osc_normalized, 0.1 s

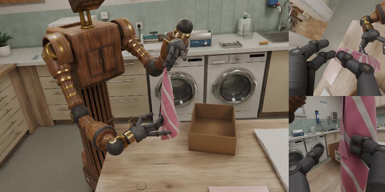R 638 -42 205, 7 98 18, 100 -7 0, 57, tips 0 -38 145, 23 37 147, 0 36 146, -23 103 129. L 690 3 453, 29 -79 -54, -75 17 -64, 0, tips 0 8 144, 23 -25 147, 0 -9 145, -23 -103 128. Camera 1355 -665 827, -69 55 -47, 65 75 -9

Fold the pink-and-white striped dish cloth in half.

[-0.004, 0.025, -0.004, 0.000, 0.000, 0.000, 0.09, 0.000, 0.000, 0.000, 0.000, 0.000, 0.000, 0.000, 0.000, 0.000, 0.000, 0.000, 0.000, 0.000, 0.000, 0.000, 0.000, 0.000, 0.000, 1.00, 0.000, 0.000, 0.000, 0.000, 0.000, 0.000, 0.000, 0.000, 0.000, 0.000, 0.000, 0.000]
